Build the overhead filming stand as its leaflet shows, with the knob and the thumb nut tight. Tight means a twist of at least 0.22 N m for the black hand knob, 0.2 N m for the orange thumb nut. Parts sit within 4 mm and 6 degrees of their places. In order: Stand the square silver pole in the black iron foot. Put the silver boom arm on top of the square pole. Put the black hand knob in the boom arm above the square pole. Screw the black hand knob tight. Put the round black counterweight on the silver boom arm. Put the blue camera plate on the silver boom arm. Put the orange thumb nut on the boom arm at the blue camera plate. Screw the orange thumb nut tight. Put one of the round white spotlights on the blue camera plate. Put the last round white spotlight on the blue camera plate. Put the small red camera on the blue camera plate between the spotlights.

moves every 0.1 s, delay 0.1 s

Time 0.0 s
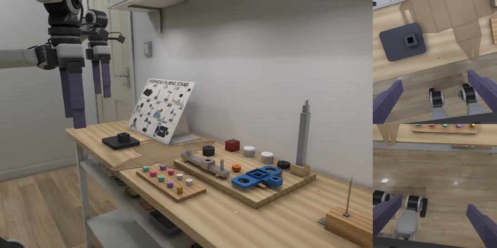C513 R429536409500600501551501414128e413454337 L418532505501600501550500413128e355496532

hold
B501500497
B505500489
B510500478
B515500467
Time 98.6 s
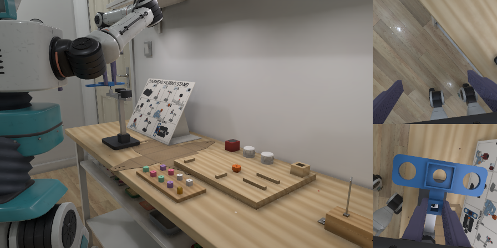C513 R411527551501600500579499561027e464460499 L338532552500600501600500505128e285496509

R501507499
R501506499
R500506500
R500507500
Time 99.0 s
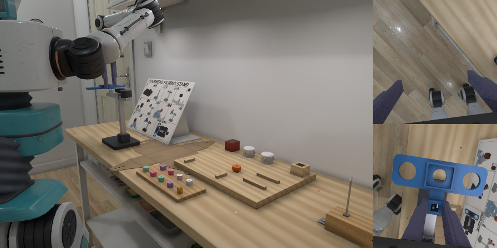C513 R412530551501600500579499561027e465460499 L338532552500600501600500505128e285496509

R500507499
R500505499
hold
hold
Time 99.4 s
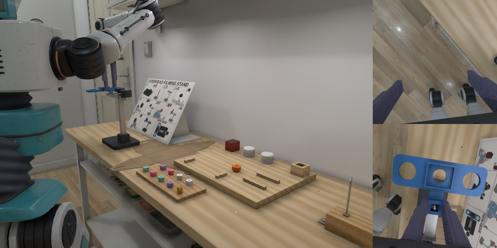C513 R412532551501600500579499561027e465461499 L338532552500600501600500505128e285496509

R499503501
R499506501
R500507500
R500506500
hold
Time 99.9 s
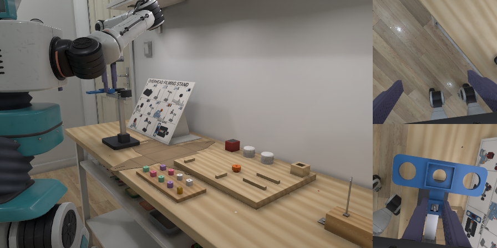C513 R411535551501600500579499561027e465462500 L338532552500600501600500505128e285496509

hold
R500501500500500500517
hold
hold
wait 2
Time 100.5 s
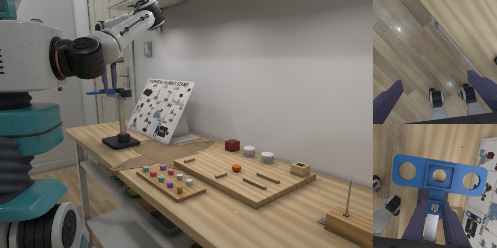C513 R411535551501600500579499561045e465462500 L338532552500600501600500505128e285496509

hold
hold
hold
hold
R506482496
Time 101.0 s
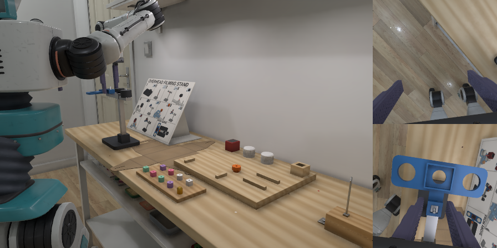C513 R411535551501600500579499561044e465462500 L338532552500600501600500505128e285496509

R514466490500501500513
R528467483500503500500
R541478478499506500500
R549489473499510500500e539508468
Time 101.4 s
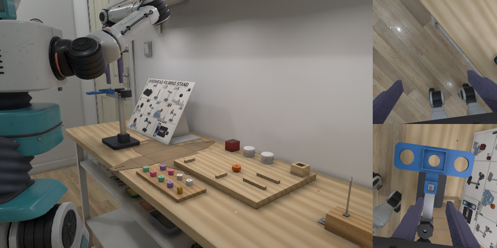C513 R426522543501600500584499555057e474459490 L338532552500600501600500505128e285496509

R552497469500513500500e541515464
R552500468500514500500e539519462
R551502468499514500500e534524463
R550506468499515499500e531529463
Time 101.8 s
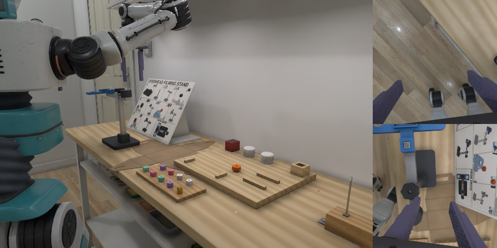C513 R446521531500600501592500539057e493467473 L338532552500600501600500505128e285496509

R549510467499515499500
R550511467499515500500
R548511469498515500500
R531507479498510499500
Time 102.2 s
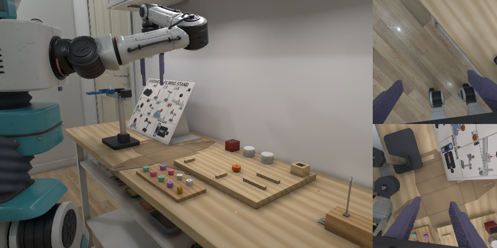C513 R468526517499600501599501517057e504486457 L338532552500600501600500505128e285496509

R513503490
R506501496499502499500
R506501497
R506502497500502499500
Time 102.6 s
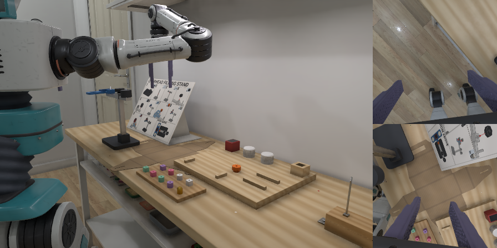C513 R472527514500600500599500512057e505490454 L337532552500600501600500505128e285496509

R505501497500502499500
R505501496
R505501496500501500500
R505501497500502500500
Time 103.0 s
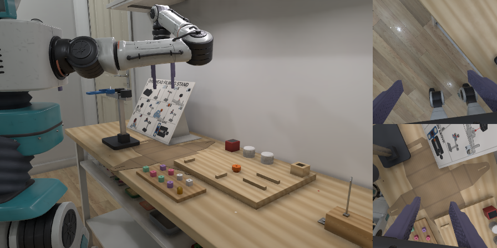C513 R474527512500600500599500510057e505492453 L338532552500600501600500505128e285496509

R505500497500502500500
R505501497500502500500
R505501497
R504502496
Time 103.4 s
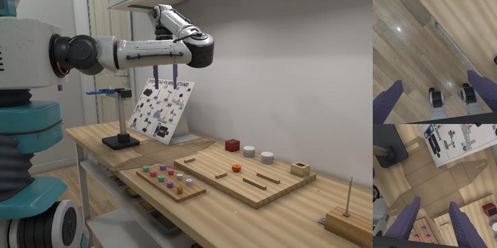C513 R476527511500600500600500507057e505493451 L338532552500600501600500505128e284494509

R504502496500501500500e501501498 Le499501500
R505502496500502500500e501506495 Le502507501
R505501496499502500500e501506495 Le502506501
R506498496e501506493
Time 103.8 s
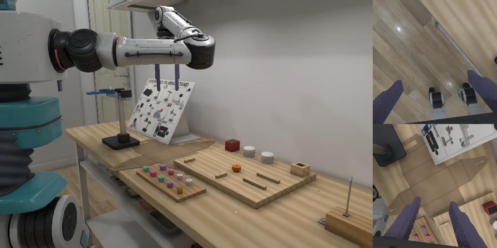C513 R478529509500600500600500506057e506494448 L338533552500600501600500505128e284495509

R506499496500502500500e501510491
R506499496
R515503490499505499500e501512482
R530510479500510499500
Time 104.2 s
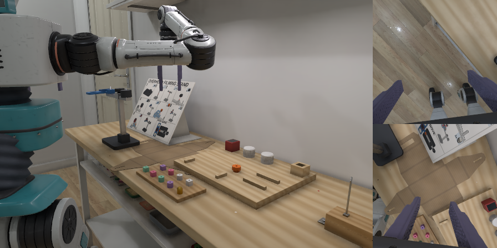C513 R484530506500600501600500499057e506495444 L337532552500600501600500505128e284495509

R541514470499513500500
R545516466499514500500
R545519464500515500500 Le502506501
R543520463500515500500
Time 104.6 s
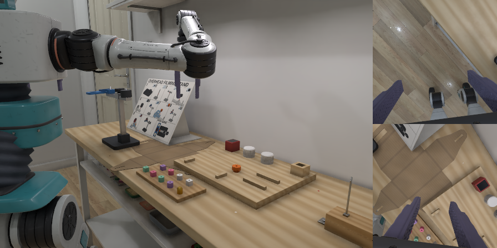C513 R502537492499600500598501480057e504502425 L337532552500600501600500505128e284495509

R542521463500515499500
R541522464500515499500
R539525464500515500500
R537529464500515500500
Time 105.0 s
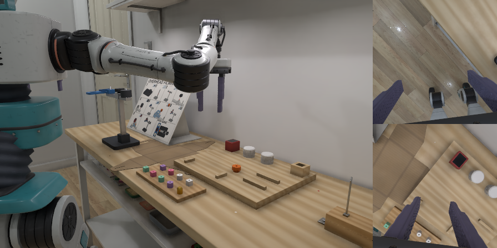C513 R520547476499600501590501457057e498508411 L338532552500600501600500505128e285496509

R533532463500514499500
R528533461500513499500
R521535461500511499500
R513537463500508499500
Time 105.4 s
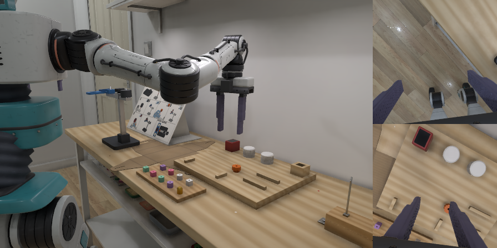C513 R533562459499600501580502440057e491513400 L338532552500600501600500505128e285496509

R505535469500505499500
R497527477
R494516485
R497507494
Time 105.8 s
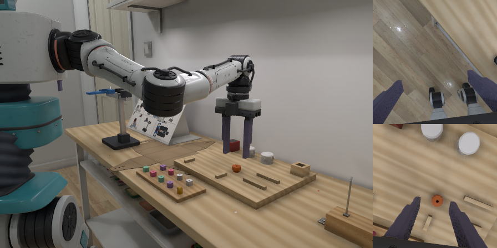C513 R533574448500600501577501437057e483518393 L338532552500600501600500505128e285496509

hold
hold
hold
hold
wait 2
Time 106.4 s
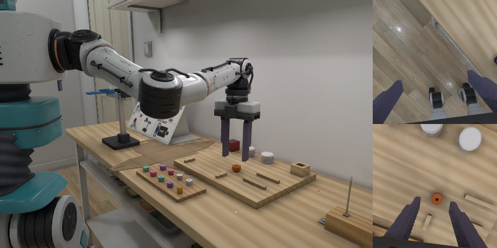C513 R533575448500600501577501437057e483518393 L338532552500600501600500505128e285496509

R501511500499501500488e500515503
R503522500e498525507 Le499499500
R503523500e495525508
R502519500e494519507
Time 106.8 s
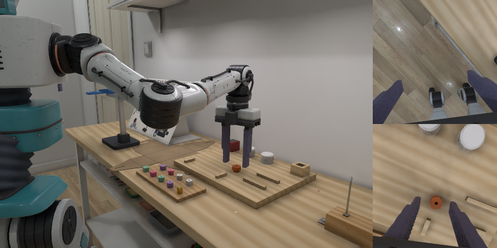C513 R534583448499600500577501436045e482526395 L338532552500600501600500505128e285495509

R500512500e496512504
hold
R500500500
hold
hold
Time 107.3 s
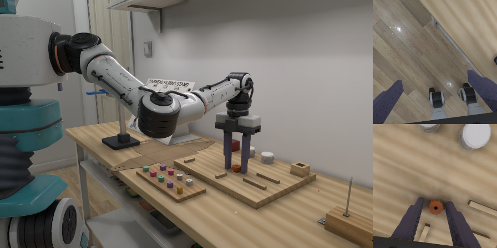C513 R534585448500600500577500436045e481529396 L338532552500600501600500505128e285495509

hold
R500500500500500500460
R500500500500500500460
R500500500500500500460
hold
R500500500500500500463
hold
R500495500
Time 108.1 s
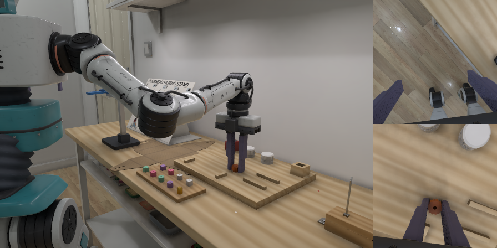C513 R534585448500600500577500436025e481529396 L338532552500600501600500505128e285495509

R500485500
R500480500
R501482501
R501488501
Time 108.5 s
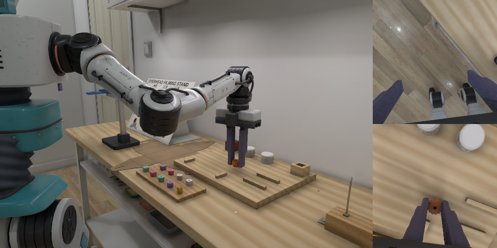C513 R534578448500600500577500436025e483527397 L338532552500600501600500505128e285495509

R500495500
hold
hold
R505487516500497500500
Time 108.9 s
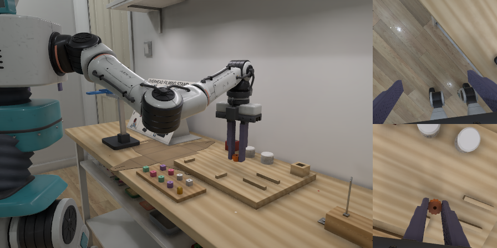C513 R534576448500600500577500436025e483527397 L338532552500600501600500505128e285495509

R507474533500492500500
R497468541500482500500
R484467542500472500500
R475469539500464500500
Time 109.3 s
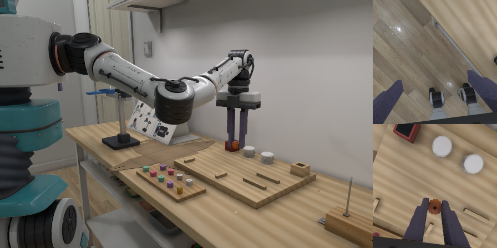C513 R533565462500600500588500453025e493521407 L338532552500600501600500505128e285495509

R470474537501460501500
R468478535501458501500e512486517
R467479534500457501500e513485519
R465479532500457501500e513484521
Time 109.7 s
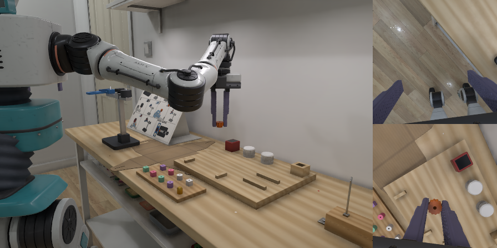C513 R520553478500600500599500514025e498515415 L338532552500600501600500505128e285495509

R464478531500458501500e512482522
R463478531500458501500e512480525
R463480531501457501500e510481528
R463481529500457501500e509483530
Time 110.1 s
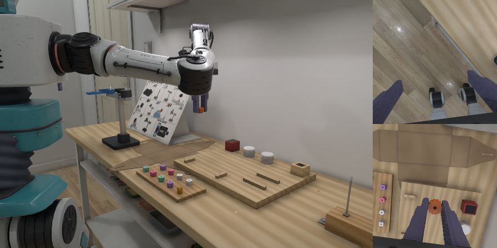C513 R504544492499600499569501573025e504506427 L338532552500600501600500505128e285495509

R463480528500458501500e507481534
R461481529500458501500e506483537
R461481531501458501500e502482540
R461483530500457501500
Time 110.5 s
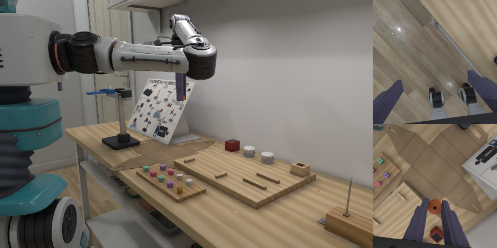C513 R487535505500600498509502600025e506498443 L338532552500600501600500505128e285496509

R460481528501457501500
R459483526501458501500
R459485526500458500500e491462531
R459487526500458500500e487456529
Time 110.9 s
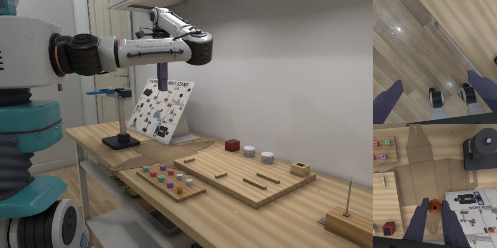C513 R469528517500600498446502584025e503486460 L338532552500600501600500505128e285495509

R458486528501454500500e482456530
R458488527500456501500
R457489526500458501500e476467530
R457490527501458501500
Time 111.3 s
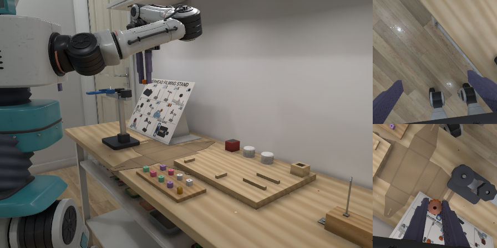C513 R451522529502600498405503532025e493468475 L337532552500600501600500505128e285495509

R457491528501457501500
R454493529500458501500
R451494530500461501500
R449499530501469501500
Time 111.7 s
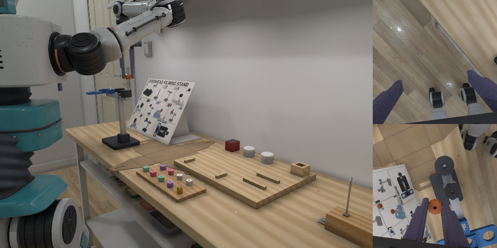C513 R430518542503600499405502468025e477459490 L338532552500600501600500505128e285495509

R452506527501479501500
R468516518501490501500
R486523508501497500500
R496517503
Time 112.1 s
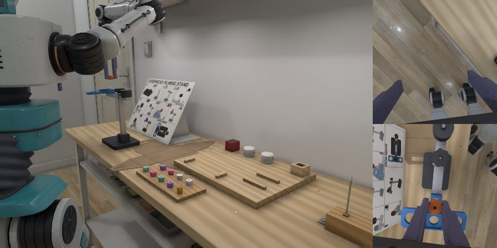C513 R413522551503600500417502444025e465459500 L337532552500600501600500505128e285495509

hold
hold
hold
hold
hold
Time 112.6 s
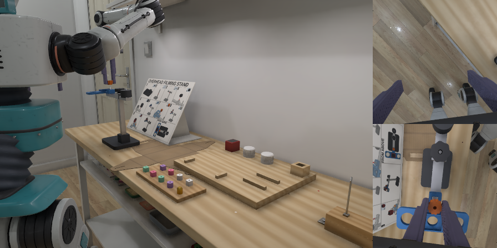C513 R412525552503600500417503444025e466460500 L338532552500600501600500505128e285495509

R501500499
R502501498
R501504499
R500506500
R500506500
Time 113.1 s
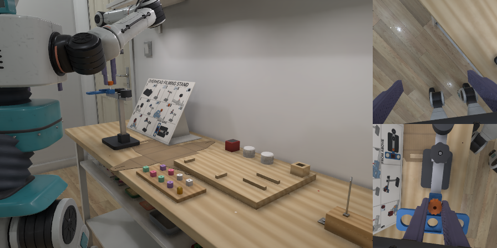C513 R412527551503600500417503444025e466460500 L338532552500600501600500505128e285495509

R501505500
hold
hold
hold
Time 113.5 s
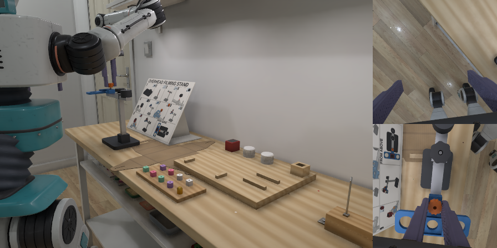C513 R413528551503600500417503444025e467461500 L338532552500600501600500505128e285495509

R500501500
R500502501
R501503501
R500502500500504500500
R500501500501523501500e502501499
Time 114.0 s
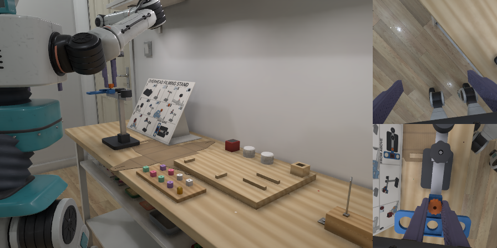C513 R413529551503600500416502446025e467461500 L338532552500600501600500505128e285495509

R501500500501542501500
R501500500501551500500
R500500500501553500500
R500500499501553500500
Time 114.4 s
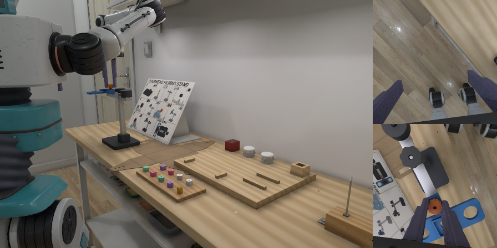C513 R413529551502600500401502516025e466458499 L337532552500600501600500505128e285495509

R501500500501553500500
R501500500500553500500
R501500499500553500500e497493497
R501499499501553500500e499495498
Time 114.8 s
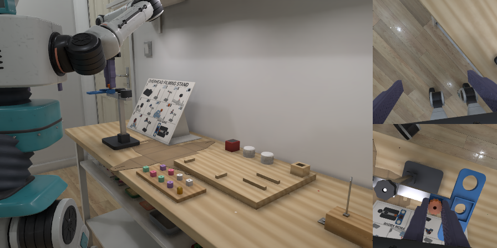C513 R413529550501600500444501583025e464454497 L337532552500600501600500505128e285495509

R501500499501553500500e499497498
R500500499501553500500e499499499
R500500499500553500500e500500500
R500499499500553500500e500500501
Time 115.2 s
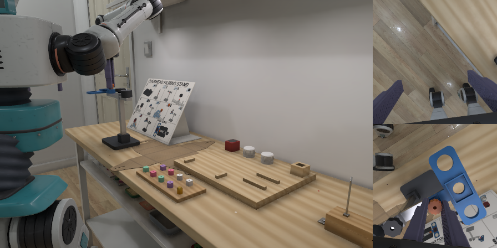C513 R413529550501600500523499597025e464453497 L337532552500600501600500505128e285495509

R500499500500553500500e499500501
R500499500501553500500e499500500
R500499500501553500500e499500500
R501499500501553500500e500499500
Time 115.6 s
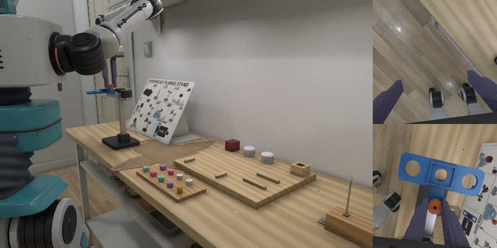C513 R412529550500600501591499541025e464454497 L338532552500600501600500505128e285495509

R501499500501553500500e499499500
R501499499501553499500e499499500
R501499500501554499500e499499500
R501499500500554499500e498499501
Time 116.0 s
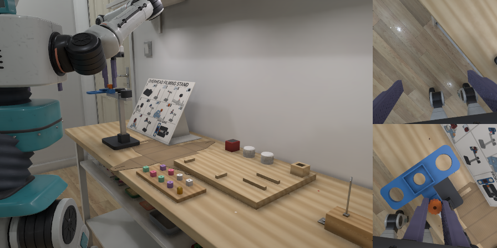C513 R412529551500600501592500460025e465454497 L338532552500600501600500505128e285495509

R501499500500553499500e498500501
R500499500501553499500e498500501
R500499499501553499500e498499501
R500499500500553499500e498499501
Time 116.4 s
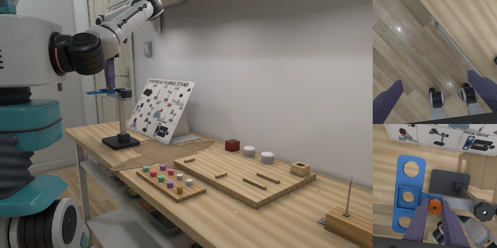C513 R412529551501600502534501406025e465454497 L338532552500600501600500505128e285495509

R501499500500553499500e498499501
R501499500500553499500e498500500
R500499500501550499500e498500501
R500499500500531499500
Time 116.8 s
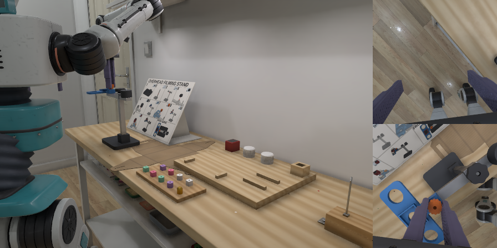C513 R412529551502600501465502406025e464454497 L337532552500600501600500505128e285495509

hold
hold
hold
R501499500500499500515
R501499500500498500514
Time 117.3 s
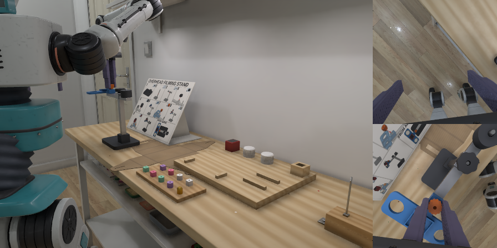C513 R413529551502600501457502410025e465454497 L338532552500600501600500505128e285495509

R501498500500497499500
R500499500500492499500
R500500500499475500500
R500501499499456500500
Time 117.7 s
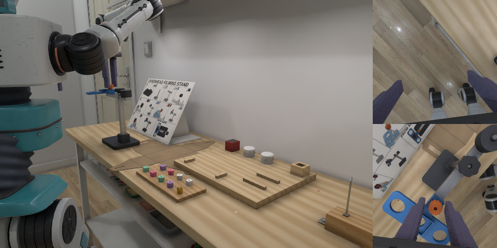C513 R413529552502600501469502405039e465455498 L338532552500600501600500505128e285495509

R500501500499448499500e505511504
R500500500499447499500e505512504
R500501500499447500500e504510503
R500501500499447500500e503509503
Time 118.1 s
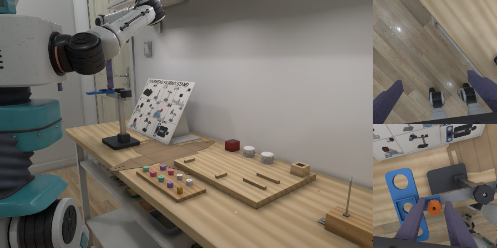C513 R412529551502600502554500416039e467459499 L337532552500600501600500505128e285495509

R500500499499447499500e503508503
R500500500499447499500e503508503
R500500500499447500500e502505502
R500500500499447500500e500499500
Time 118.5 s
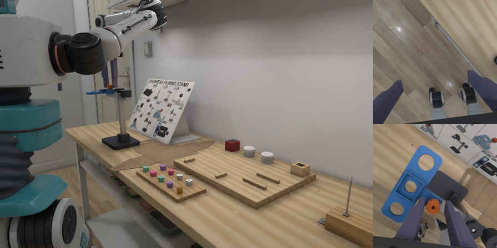C513 R412529551501600501596499472039e468463500 L338532552500600501600500505128e285495509

R499500500499447500500
R499500500499447499500
R500500500499447499500e499498499
R500500500499447500500
